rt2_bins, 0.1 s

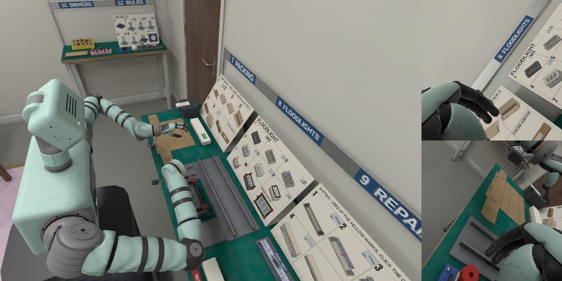R 385 79 83, 1 -1 -100, 24 97 0, 37, tips 12 15 104, 17 64 105, 3 64 105. L 499 289 168, 77 0 -64, -63 17 -76, 37, tips 13 -14 105, 18 -63 105, 3 -64 105. Base. Camera 268 -573 920, 30 68 -67, 93 -38 4

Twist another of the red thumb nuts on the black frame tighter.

0 138 127 128 128 128 141 138 128 128 128 128 128 128 128 128 128 128 128 128 128 128 128 140 128 128 128 128 128 128 128 128 128 128 128 128
